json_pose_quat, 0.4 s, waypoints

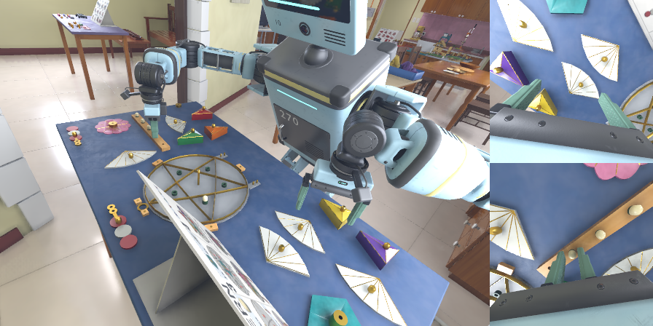R 527 -317 32, 0 0 -100, -42 -91 0, 24. L 381 308 108, 0 0 -100, 57 -82 0, 110. Base. Camera 811 449 495, -58 -57 -58, -76 63 14
{"right": {"position": [0.527, -0.317, 0.032], "rotation": [0.000, 0.976, -0.217, 0.000], "gripper": 0.024}, "left": {"position": [0.381, 0.308, 0.108], "rotation": [0.000, 0.954, 0.299, 0.001], "gripper": 0.110}, "base": [0.000, 0.000, 0.000]}

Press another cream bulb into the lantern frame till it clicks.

{"right": {"position": [0.526, -0.317, 0.035], "gripper": 0.000}}
